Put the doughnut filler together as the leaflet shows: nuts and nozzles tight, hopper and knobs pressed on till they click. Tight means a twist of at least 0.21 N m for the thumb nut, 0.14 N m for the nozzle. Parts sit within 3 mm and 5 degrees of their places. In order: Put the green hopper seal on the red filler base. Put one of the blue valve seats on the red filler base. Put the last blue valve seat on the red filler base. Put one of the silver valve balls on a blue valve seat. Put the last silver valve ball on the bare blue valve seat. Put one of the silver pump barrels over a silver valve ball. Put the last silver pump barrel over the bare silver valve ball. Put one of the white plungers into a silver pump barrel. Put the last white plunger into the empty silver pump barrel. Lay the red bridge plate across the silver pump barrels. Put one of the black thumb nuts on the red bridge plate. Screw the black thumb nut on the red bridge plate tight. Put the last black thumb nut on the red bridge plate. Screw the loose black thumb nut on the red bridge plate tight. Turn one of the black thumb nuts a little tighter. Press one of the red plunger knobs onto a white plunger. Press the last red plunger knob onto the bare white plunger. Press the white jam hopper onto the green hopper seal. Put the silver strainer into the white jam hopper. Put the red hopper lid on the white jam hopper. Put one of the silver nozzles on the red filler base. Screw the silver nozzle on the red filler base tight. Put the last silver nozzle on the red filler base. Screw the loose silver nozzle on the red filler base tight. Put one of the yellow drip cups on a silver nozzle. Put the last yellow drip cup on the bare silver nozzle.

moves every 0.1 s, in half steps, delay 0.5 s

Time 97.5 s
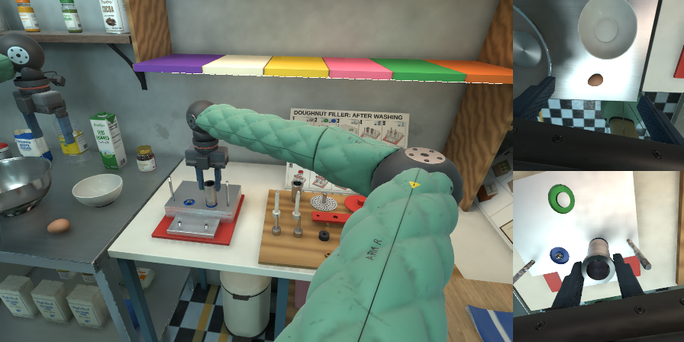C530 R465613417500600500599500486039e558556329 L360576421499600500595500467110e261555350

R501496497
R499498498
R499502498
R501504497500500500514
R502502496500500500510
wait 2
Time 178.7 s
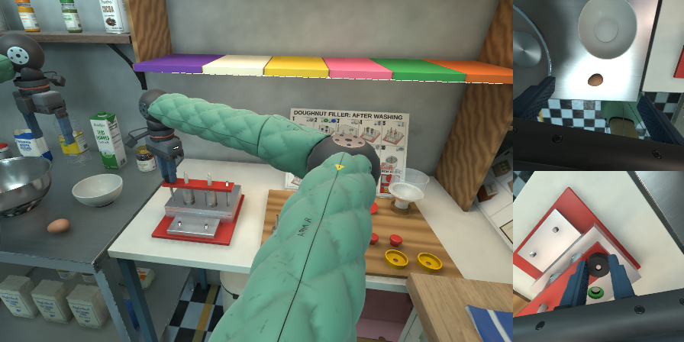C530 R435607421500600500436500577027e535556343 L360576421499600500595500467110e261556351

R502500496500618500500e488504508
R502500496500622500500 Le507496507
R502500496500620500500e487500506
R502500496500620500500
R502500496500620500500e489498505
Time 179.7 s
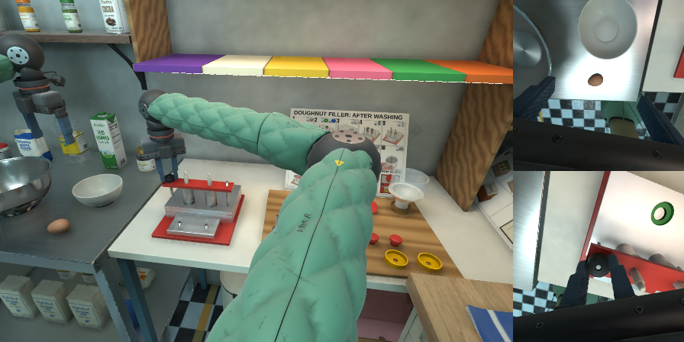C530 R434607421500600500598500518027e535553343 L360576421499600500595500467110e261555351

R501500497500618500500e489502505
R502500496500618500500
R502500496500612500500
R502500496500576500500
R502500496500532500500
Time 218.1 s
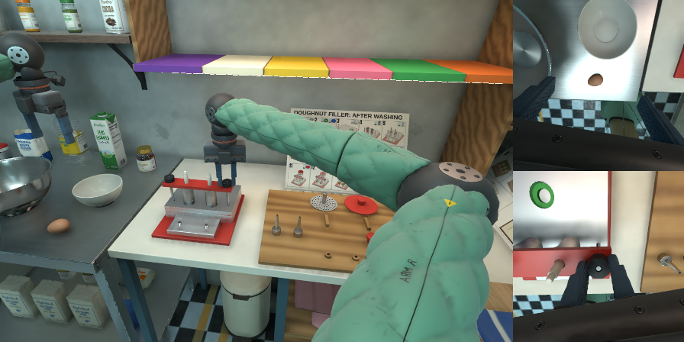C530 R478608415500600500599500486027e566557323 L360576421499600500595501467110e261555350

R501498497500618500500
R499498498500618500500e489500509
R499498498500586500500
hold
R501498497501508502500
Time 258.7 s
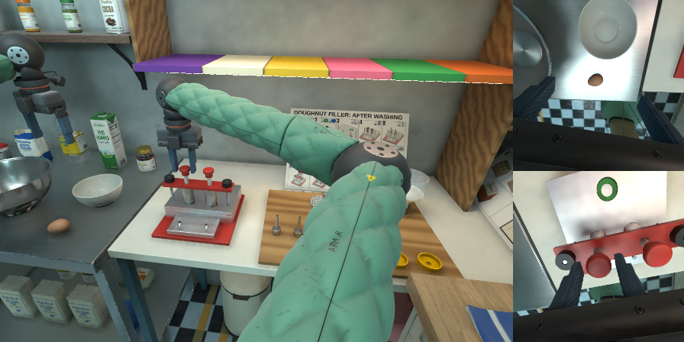C530 R447598419500600500599500486042e545556338 L360576421499600500595500467110e261557351

R612474484500500500516e555496459
R612480484e554502458
R612484484500500500508e553502456
R612488484
R613490483500500500508
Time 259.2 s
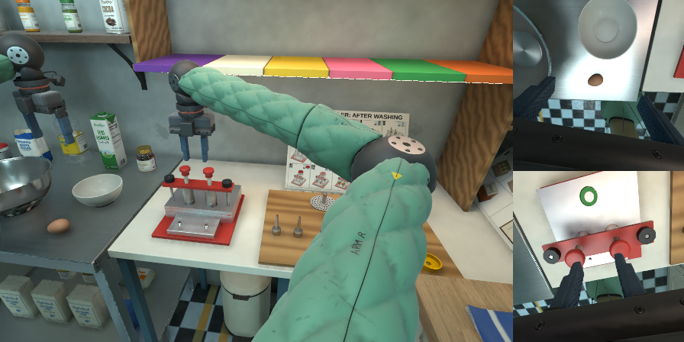C530 R462588417500600500599500486044e556551330 L360576421499600500595500467110e261556351

R613492483
R613494483499500498508e541504457
R614498485
R613498486502500499508
R613500486
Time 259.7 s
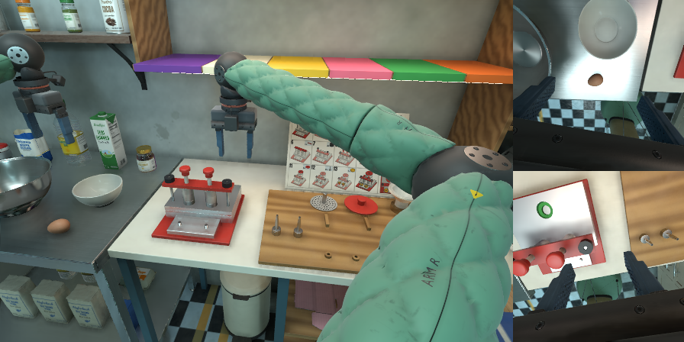C530 R490584414499600500599501486074e572551316 L360576421499600500595500467110e261557351

R613500486500500500508e530508461
R614500485e529504460
R613500483500500500508
R613502486
R611504487500500500504
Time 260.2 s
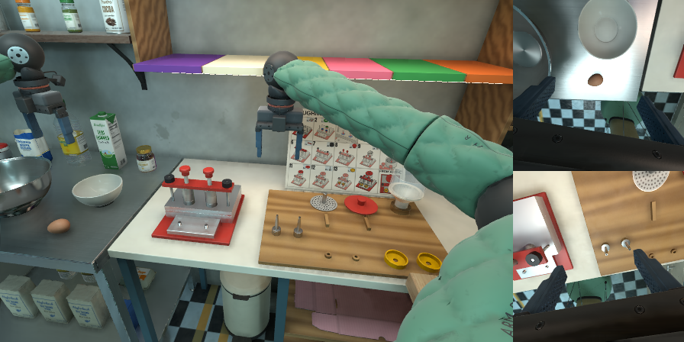C530 R519584411500600500599500486090e584553302 L360576421499600500595500467110e261557351

R614506485e518506469
R616508484
R613508483
R613512483
R613516483e509508485
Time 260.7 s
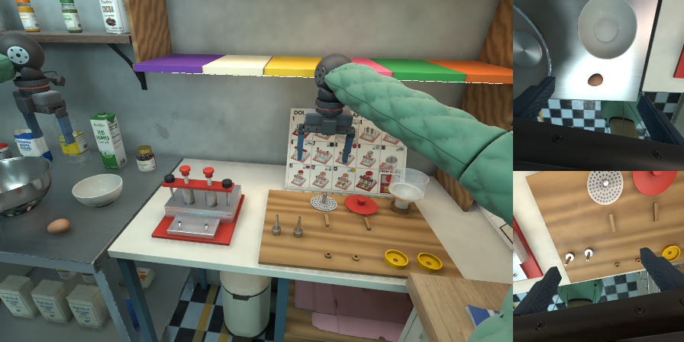C530 R548585408499600500599501487110e593554290 L360576421499600500595500467110e261557351

R613518483
R612518484
R609522484
R597526487
R585532488e498510508
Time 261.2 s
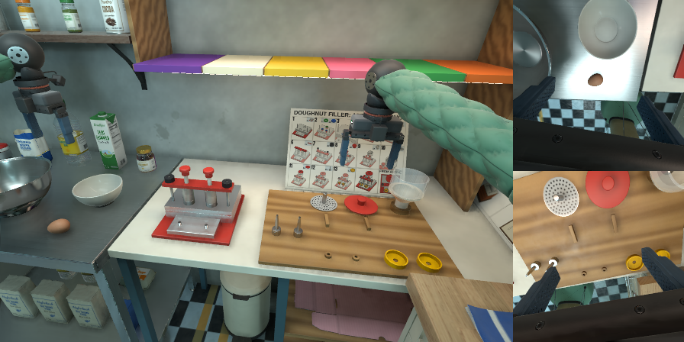C530 R577588405499600500599501487110e598556281 L360576421499600500595500467110e261557351

R567532490
R547528491
R526526492
R514520496
hold
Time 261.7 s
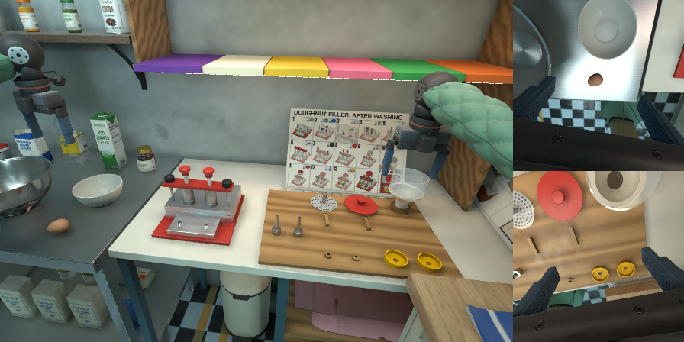C530 R604594402499600500599501487110e600559276 L360576421499600500595501467110e261557350

hold
R499496498
hold
hold
hold
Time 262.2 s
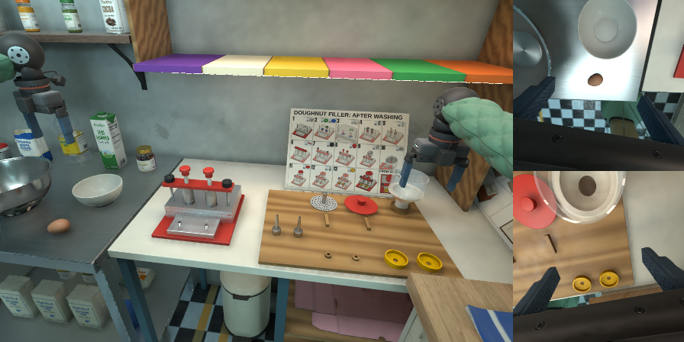C530 R614602401499600500599501487110e601561275 L360576421499600500595501467110e261556350

R497498499
hold
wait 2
R501502504
R503512515
R505528533
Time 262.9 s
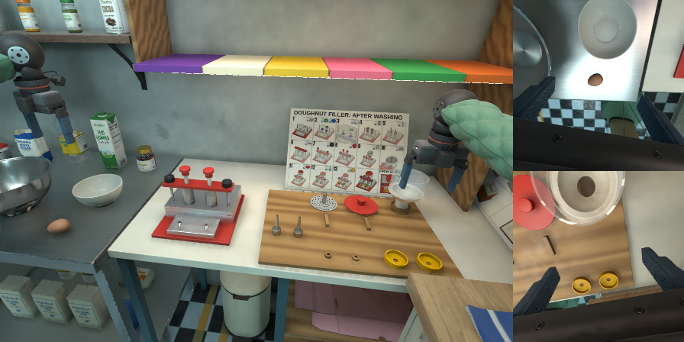C530 R613602401499600500599501487110e601561275 L360576421499600500595501467110e261556350

R506540546
R507548555
R509550558
R508546557e451514582
R507540551
R507530543
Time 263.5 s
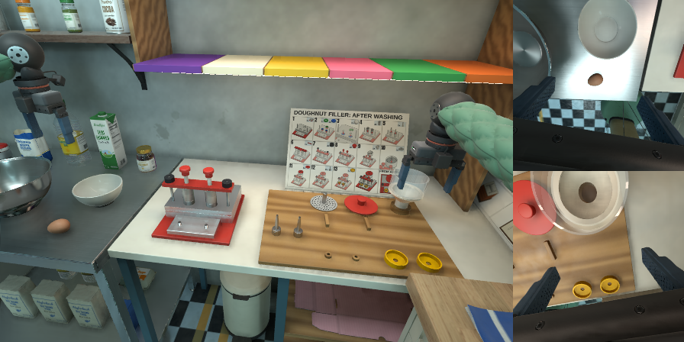C530 R614606406499600500599501487110e598563282 L360576421499600500595501467110e261556350

R505522533
R504516521
R502514513
R502506506
hold
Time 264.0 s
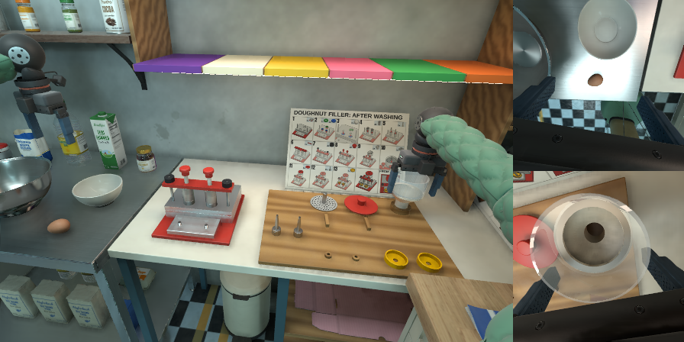C530 R616618421499600499599501486110e589566297 L360576421499600500595501467110e261557351

hold
R498496497502500499480
hold
hold
hold
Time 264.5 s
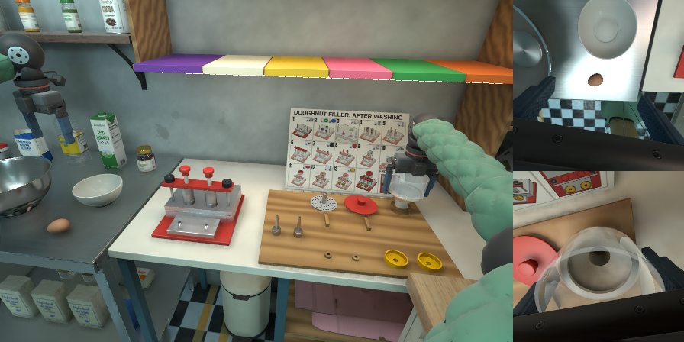C530 R617622426499600500599501486110e585568302 L360576421499600500595501467110e261557350

hold
hold
hold
hold
R502498496
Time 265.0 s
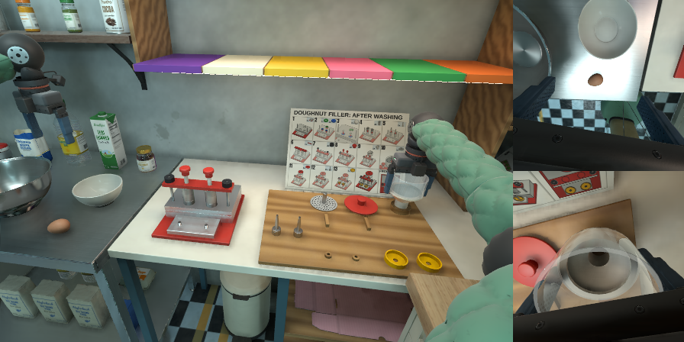C530 R617622426500600500599500487100e586568301 L360576421499600500595500467110e261557350

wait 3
R499486496
R499472496
R501454497
R498446497
R482452490
R457468482
R429482475e511500488
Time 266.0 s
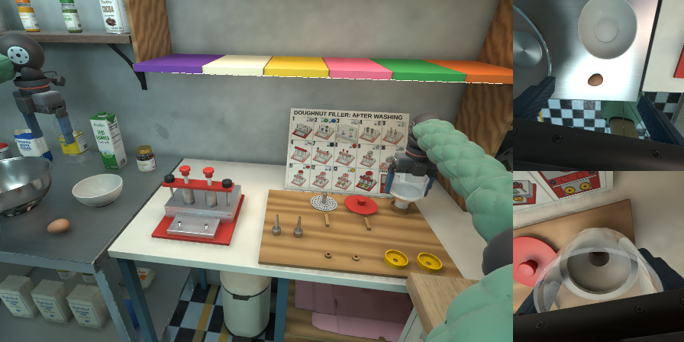C530 R617621426500600500599500487100e586567301 L360576421499600500595501467110e261557350

R407486475e511500481
R393486475e510504489
R388488478e502510499
R385490484e495508510
R381492489e489506519
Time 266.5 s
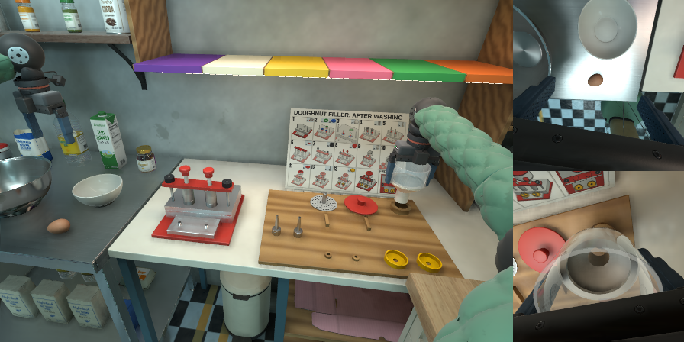C530 R611611424500600501599500486100e589563297 L360576421499600500595500467110e261557350

R384490497498500501500e483506528
R381490501e475504538
R382492506e472506545
R384492509e468506547
R384492513e463504550
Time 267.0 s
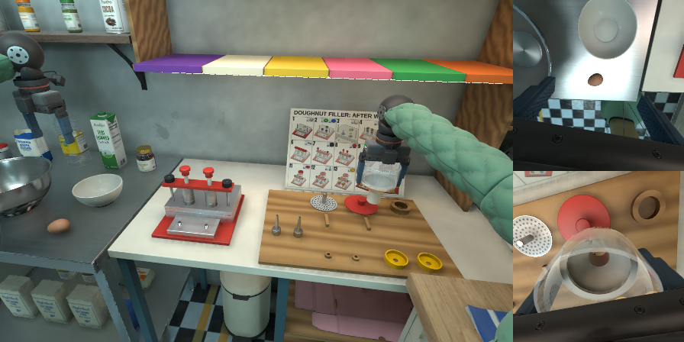C530 R584609419501600501599499486100e592563291 L360576421499600500595500467110e261557350

R384492516e460504555
R389492520e454506561
R387492521e449502564
R387494524e444506568
R389492524e441506567
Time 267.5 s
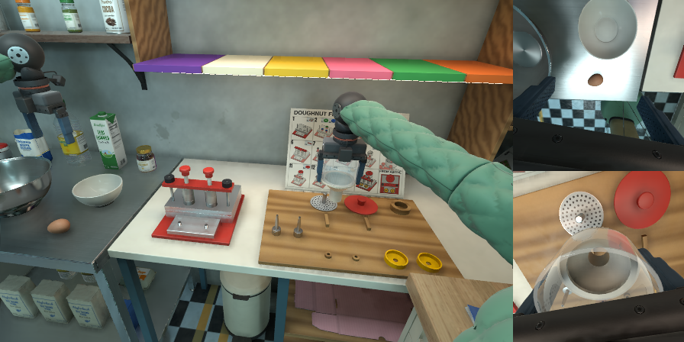C530 R554607420500600500599500486100e587563299 L360576421499600500595500467110e261557350

R391492523e438502567 Le508498509
R391494523e434502567
R392494525e429504568
R388492526501500502500e427502567 Le510510512
R387496524e423504565
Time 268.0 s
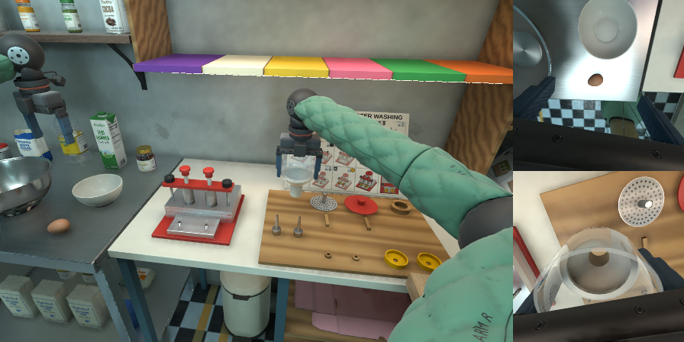C530 R524606426500600500599500486100e577563312 L360576421499600500595500467110e261556350

R387496524e421504561
R388494523e415502563
R388494518e414504559 Le508498509
R403496513e421506551
R413496509e427506545
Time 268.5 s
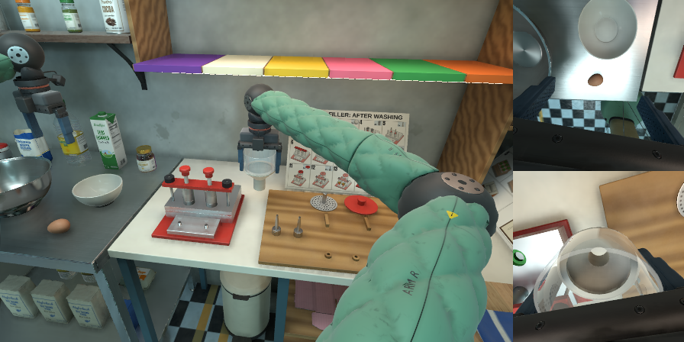C530 R496606433500600500599500486100e561562327 L360576421499600500595500467110e261557351

R436502504e443510533 Le509506511
R451506501
R473514499
R492514498
hold
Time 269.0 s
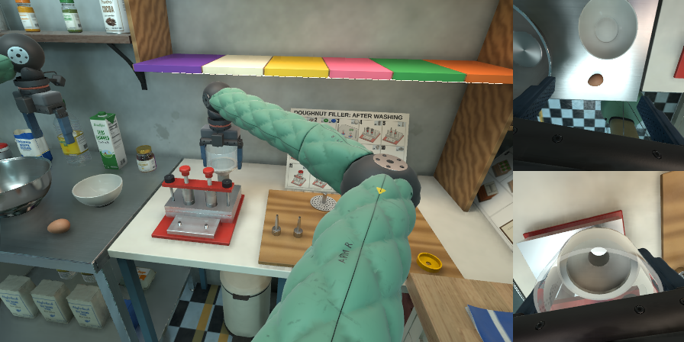C530 R468605438500600500599500486100e544561338 L360576421499600500595500467110e261556351

R502502496
hold
hold
R501500497
R502506496
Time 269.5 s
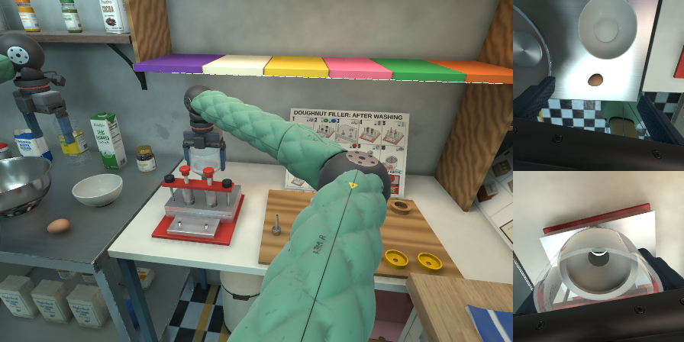C530 R459609439500600500599500486100e540563341 L360576421499600500595500467110e261557351

R502508496
R502506496
R501504497
R501504497
hold
hold
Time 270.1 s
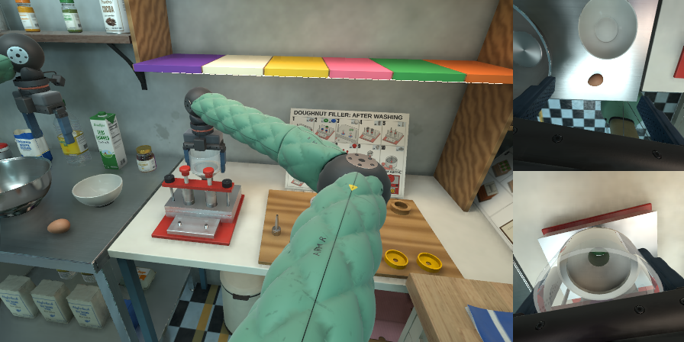C530 R459610439500600500599500486100e540564341 L360576421499600500595500467110e261557351

hold
hold
hold
R501496497
hold
hold
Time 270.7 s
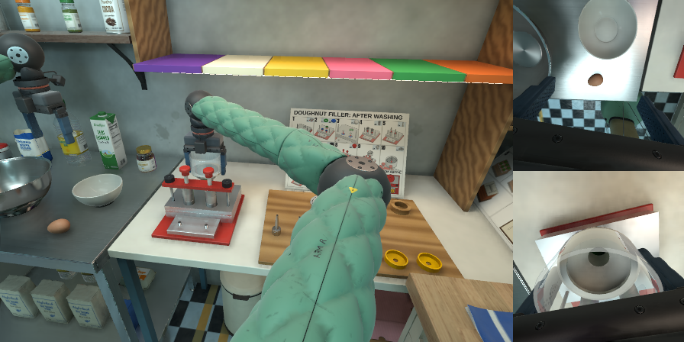C530 R459612439500600500599500486100e540565341 L360576421499600500595500467110e261557351

hold
R501498497
R501504497
R501506497
R501504497
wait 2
R501496497
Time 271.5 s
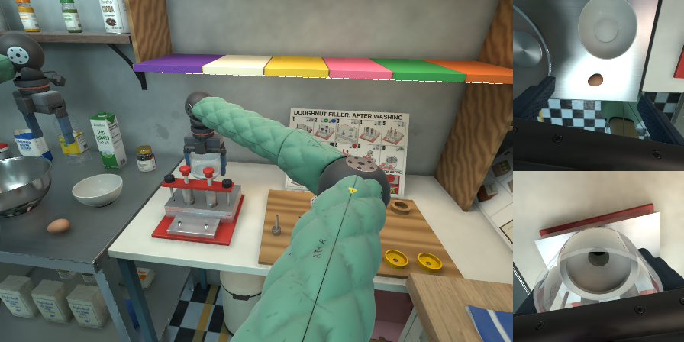C530 R459612439500600500599500486100e540565341 L360576421499600500595500467110e261557351

R501492497
R501490497
hold
hold
R502496496
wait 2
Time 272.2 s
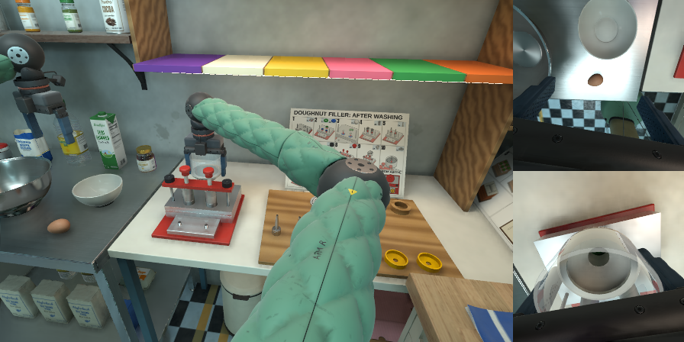C530 R459613439500600500599500486100e540565341 L360576421499600500595500467110e261557351

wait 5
R502496496500500500514
hold
hold
hold
R501498497
hold
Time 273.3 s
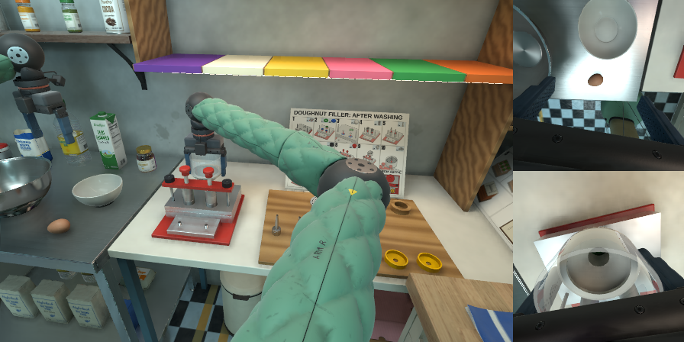C530 R459613439500600500599500486100e540565341 L360576421499600500595500467110e261557351

hold
hold
R502482499509500499500
R501468502518500498500
R502452503528500496500
R502448503533500495500
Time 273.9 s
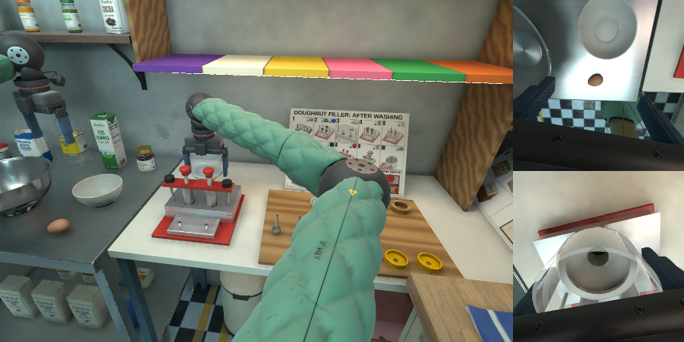C530 R459613439500600500599500486110e540566341 L360576421499600500595500467110e261557351

R502438503528500496500
R502428503519500497500e501464497
R506420501509500499500
R516420499503500501495
R548438493
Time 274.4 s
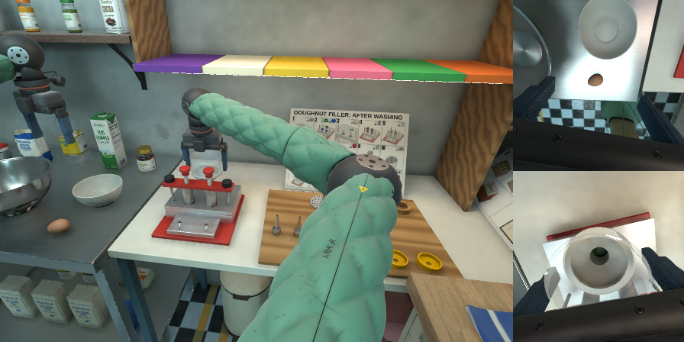C530 R459606440502599517599500486110e545562338 L360576421499600500595500467110e261557351

R582460490502500499483
R605484489504500499500e554506465
R609498488504500499484e556510461
R609510488e553518461
R609516488502500499485e550520460
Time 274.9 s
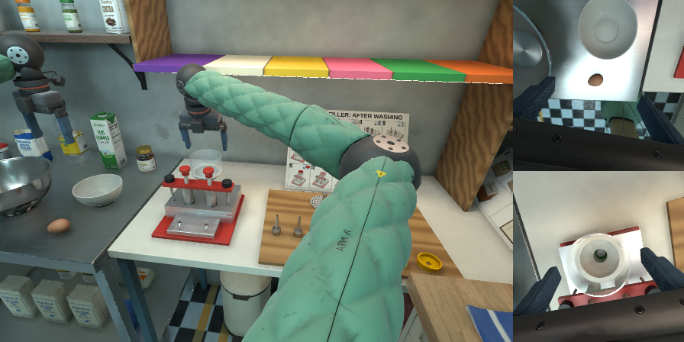C530 R463588441503597526599500486105e548552335 L360576421500600500595500467110e262557351

R606520490
R608524489503500501485
R609528488503500501500
R608530487504500499486e542524458
R607532488
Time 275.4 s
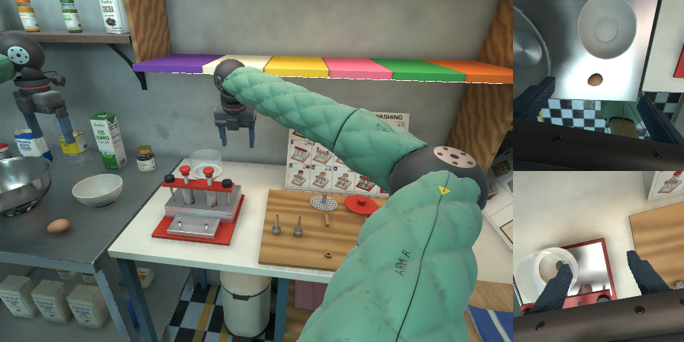C530 R491588439504596528599500486058e565554323 L360576421499600500595501467110e261557351

R604536487
R602542488502502499500
R602548488503502498500e529530464
R598550489504500499500e526526466
R598552489
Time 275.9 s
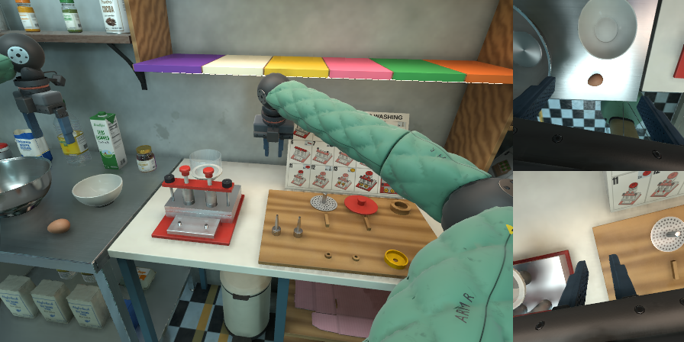C530 R518596437504595531599500487029e579559310 L360576421499600500595501467110e261558351

R589558490503500501500
R572554493
R552552492502500499500
R534544494
R520534494
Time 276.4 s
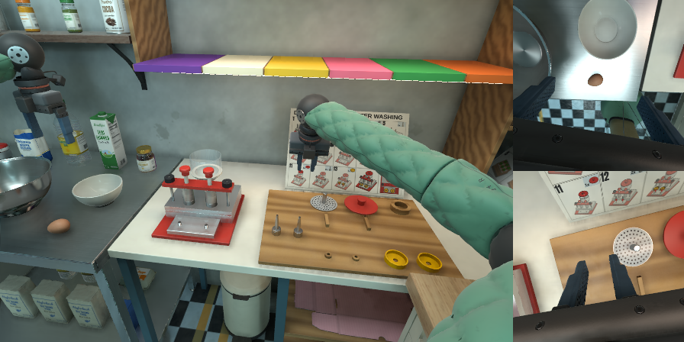C530 R544609434504594533599500486029e588566298 L360576421499600500595500467110e261557351

R509520496
R503510498
hold
R501498497
hold
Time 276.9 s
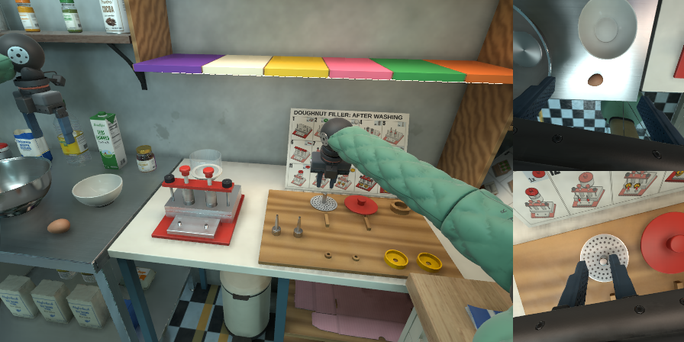C530 R556622434505594534599500486029e591573293 L360576421499600500595500467110e261557351

R502498496
R503506498
R503516498e492508510
R501528497e489512517
R501532497
R501530497
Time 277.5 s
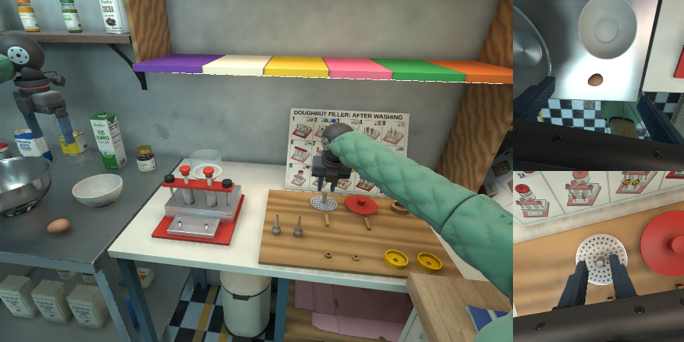C530 R556623434505594534599500486029e591573293 L360576421499600500595500467110e261557351

R502520499
R501508497
R501502497
R501498497
R501498497500500500478
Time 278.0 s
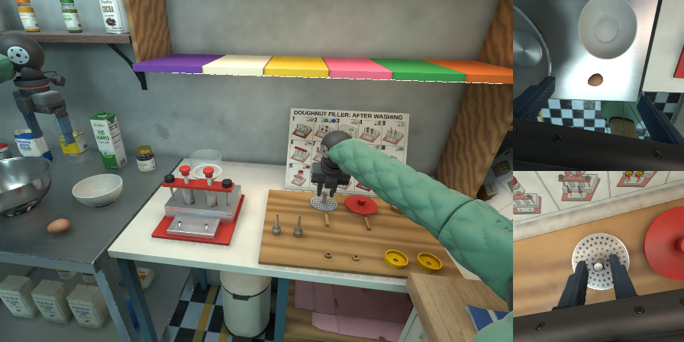C530 R557631434505594533599500486029e591576293 L360576421499600500595500467110e261557351

R501498497
hold
hold
hold
hold
hold
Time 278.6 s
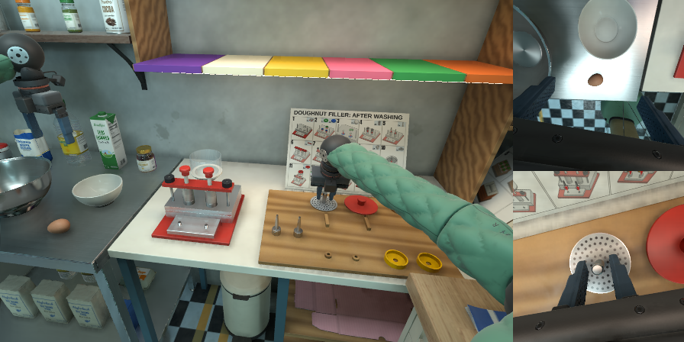C530 R557632434505594534599500486029e591576293 L360576421499600500595500467110e261557351

hold
R501486497
R498472497
R490452499
R478438500
R455426501e482474531
R433422500e478468536
R417424501e472468545
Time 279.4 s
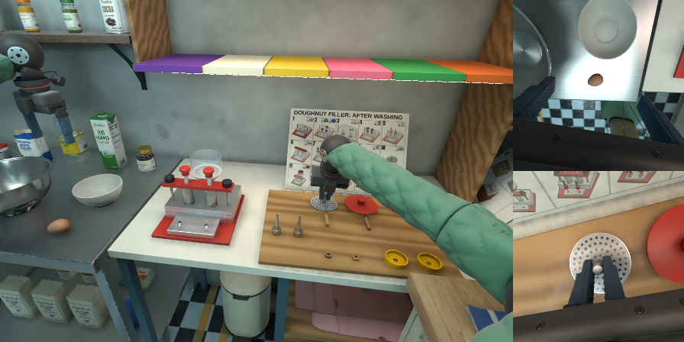C530 R556631434505594533599500486013e591576293 L360576421499600500595500467110e261557351

R414428504e468472547
R410432504
R408436505
R407442504
R402442504e453478557
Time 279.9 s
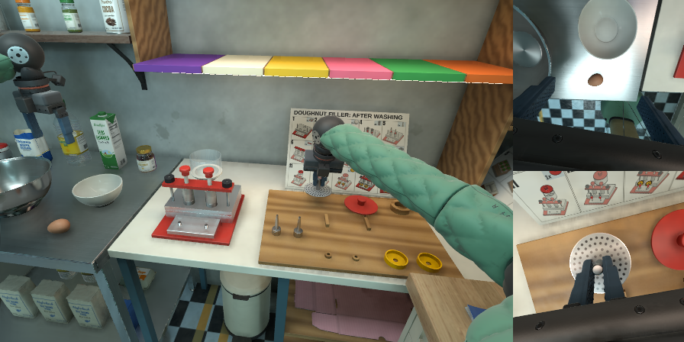C530 R546615434505594534599500486013e588568298 L360576421499600500595500467110e261557350

R404444503e452476555
R402446504e450472554
R402454504
R398454505
R401456502
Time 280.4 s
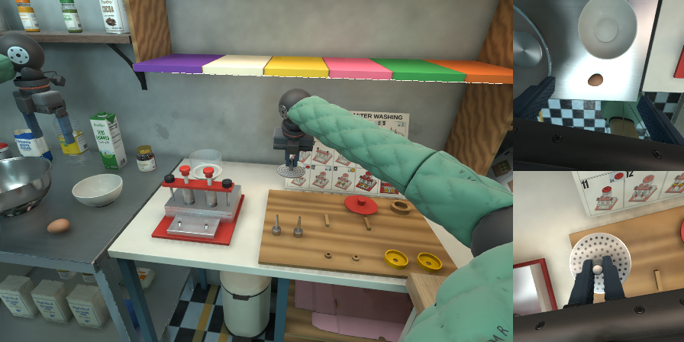C530 R522599436505594533599500486013e580561308 L360576421499600500595500467110e261557351

R400460501e438480555
R398462502e433480555
R392466503e427482557
R398478505e428494554
R410488504e434500548
